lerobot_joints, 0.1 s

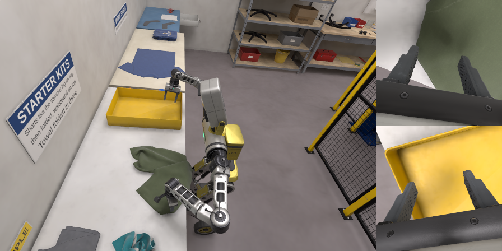R joints 82 91 -50 112 -72 108 118, 326 -405 1053, 15 15 -98, 99 -5 15, 70. L joints 103 85 -114 132 -96 82 -118, 302 323 849, 0 0 -100, 26 -96 0, 60. Torso joints 345. Base. Camera 345 881 2010, -10 -72 -68, -99 4 11
{"right_j1.pos": 82.0, "right_j2.pos": 91.4, "right_j3.pos": -49.8, "right_j4.pos": 112.1, "right_j5.pos": -72.2, "right_j6.pos": 107.9, "right_j7.pos": 118.4, "right_grip.pos": 64, "left_j1.pos": 103.4, "left_j2.pos": 85.5, "left_j3.pos": -113.6, "left_j4.pos": 132.2, "left_j5.pos": -96.0, "left_j6.pos": 81.7, "left_j7.pos": -117.8, "left_grip.pos": 55, "t1.pos": 345.1, "forward.pos": 0.0, "left.pos": 0.0, "turn_left.pos": 0.0}

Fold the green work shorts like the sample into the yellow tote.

{"right_j1.pos": 82.0, "right_j2.pos": 91.4, "right_j3.pos": -49.8, "right_j4.pos": 112.2, "right_j5.pos": -72.2, "right_j6.pos": 107.8, "right_j7.pos": 118.4, "right_grip.pos": 64, "left_j1.pos": 100.8, "left_j2.pos": 84.0, "left_j3.pos": -115.0, "left_j4.pos": 131.1, "left_j5.pos": -98.6, "left_j6.pos": 78.4, "left_j7.pos": -116.9, "left_grip.pos": 55, "t1.pos": 345.1, "forward.pos": -0.1, "left.pos": 0.0, "turn_left.pos": 0.0}
